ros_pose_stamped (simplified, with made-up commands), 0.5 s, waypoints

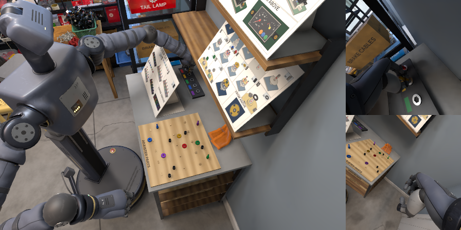R 441 -300 352, 0 0 -100, 76 64 0, 11, tips 17 28 107, 17 66 108, 6 43 74, -10 40 66, -21 39 60. L 414 696 58, 0 0 -100, 59 -81 0, 4, tips 15 -36 124, 24 -54 125, 6 -56 125, -10 -43 56, -22 -42 51. Base. Camera 662 -400 1082, -19 55 -81, 95 31 -1
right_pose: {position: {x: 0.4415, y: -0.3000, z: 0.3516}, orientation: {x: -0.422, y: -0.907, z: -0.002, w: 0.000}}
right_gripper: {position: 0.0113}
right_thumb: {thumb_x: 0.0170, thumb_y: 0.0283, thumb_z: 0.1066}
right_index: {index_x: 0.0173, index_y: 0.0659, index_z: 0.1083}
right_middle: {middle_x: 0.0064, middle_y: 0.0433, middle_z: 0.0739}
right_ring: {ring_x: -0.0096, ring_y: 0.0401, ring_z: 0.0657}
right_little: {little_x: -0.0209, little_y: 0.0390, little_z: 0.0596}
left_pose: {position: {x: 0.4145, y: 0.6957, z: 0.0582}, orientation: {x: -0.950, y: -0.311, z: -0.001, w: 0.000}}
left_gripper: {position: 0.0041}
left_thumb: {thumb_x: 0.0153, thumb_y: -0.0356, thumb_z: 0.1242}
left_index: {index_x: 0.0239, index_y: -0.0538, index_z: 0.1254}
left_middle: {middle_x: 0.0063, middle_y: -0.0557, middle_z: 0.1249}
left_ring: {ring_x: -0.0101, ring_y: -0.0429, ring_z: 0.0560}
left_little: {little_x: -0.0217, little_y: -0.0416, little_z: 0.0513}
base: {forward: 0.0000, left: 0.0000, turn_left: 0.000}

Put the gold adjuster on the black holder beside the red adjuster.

right_pose: {position: {x: 0.4412, y: -0.3003, z: 0.3517}, orientation: {x: -0.422, y: -0.907, z: -0.002, w: 0.000}}
right_gripper: {position: 0.0116}
right_thumb: {thumb_x: 0.0170, thumb_y: 0.0284, thumb_z: 0.1066}
right_index: {index_x: 0.0171, index_y: 0.0658, index_z: 0.1082}
right_middle: {middle_x: 0.0064, middle_y: 0.0434, middle_z: 0.0731}
right_ring: {ring_x: -0.0096, ring_y: 0.0400, ring_z: 0.0657}
right_little: {little_x: -0.0213, little_y: 0.0391, little_z: 0.0589}
left_pose: {position: {x: 0.4175, y: 0.6956, z: 0.0466}, orientation: {x: -0.952, y: -0.307, z: -0.001, w: 0.000}}
left_gripper: {position: 0.0000}
left_thumb: {thumb_x: 0.0173, thumb_y: -0.0416, thumb_z: 0.1222}
left_index: {index_x: 0.0224, index_y: -0.0483, index_z: 0.1234}
left_middle: {middle_x: 0.0063, middle_y: -0.0512, middle_z: 0.1229}
left_ring: {ring_x: -0.0103, ring_y: -0.0432, ring_z: 0.0558}
left_little: {little_x: -0.0213, little_y: -0.0416, little_z: 0.0512}
base: {forward: 0.0001, left: 0.0000, turn_left: 0.000}
